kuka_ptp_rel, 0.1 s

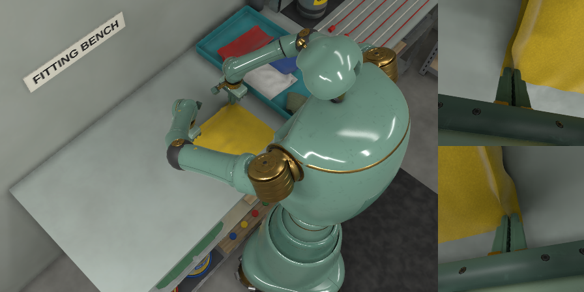R joints 70 17 -102 60 95 -71 -19, 546 -131 781, 1 0 -100, 100 -1 1, 2. L joints 69 16 -100 61 93 -72 -20, 546 124 784, 2 -1 -100, -100 1 -2, 2. Torso joints 397. Base. Camera -161 704 2330, 34 -36 -87, -72 -69 1

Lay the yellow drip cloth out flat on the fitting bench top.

R: PTP_REL {A1 -0.07, A2 0.25, A3 -0.10, A4 0.61, A5 -0.29, A6 0.10, A7 0.36}
R: GRIP(4.7)
L: PTP_REL {A1 -0.12, A2 0.17, A3 -0.07, A4 0.29, A5 -0.23, A6 0.16, A7 0.14}
L: GRIP(3.7)
